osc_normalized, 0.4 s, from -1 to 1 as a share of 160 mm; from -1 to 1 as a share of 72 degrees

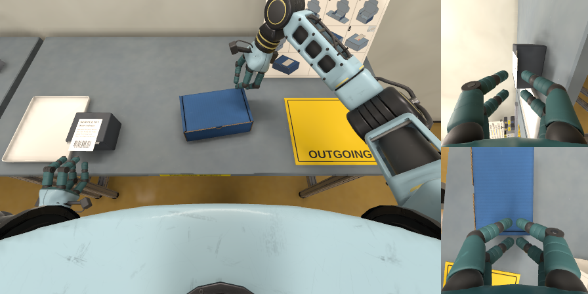R 538 -69 959, -7 32 -95, 98 18 -1, 5, tips 19 -11 129, 19 10 128, -19 10 129, -19 -9 129. L 287 430 904, 100 -1 -9, -9 0 -100, 20, tips 19 18 131, 19 -18 131, -19 -17 131, -19 18 131. Base. Head 0 66. Camera 113 2 1419, 41 0 -91, 0 -100 0

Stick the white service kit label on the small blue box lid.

[0.011, 0.021, 0.026, -0.044, -0.008, 0.002, 0.91, 0.000, -0.035, 0.019, 0.000, 0.061, 0.034, 0.000, 0.059, 0.033, 0.000, -0.059, 0.035, 0.002, 0.000, -0.008, 0.000, 0.000, 0.000, 0.64, 0.000, 0.000, 0.000, 0.000, 0.000, 0.000, 0.000, 0.000, 0.000, 0.000, 0.000, 0.000, 0.000, 0.000, 0.000, 0.000, 0.000]
